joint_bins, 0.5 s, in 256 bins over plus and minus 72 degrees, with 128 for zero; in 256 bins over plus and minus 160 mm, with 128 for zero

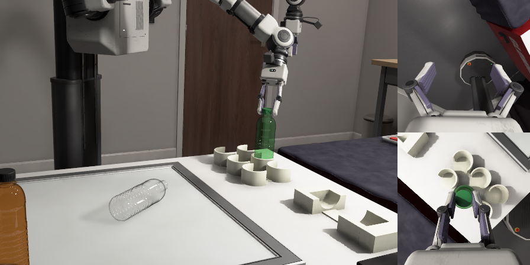R joints 105 -10 51 149 62 -63, 707 -251 181, 0 -50 -87, -100 0 0, 29. L joints 125 0 68 0 -57 0, 680 249 296, 0 0 -100, 0 -100 0, 96. Torso joints 708. Camera 969 -1560 444, -33 91 -25, 94 35 4

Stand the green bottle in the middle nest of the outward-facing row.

128 128 128 128 128 128 160 128 128 128 128 128 128 255 128
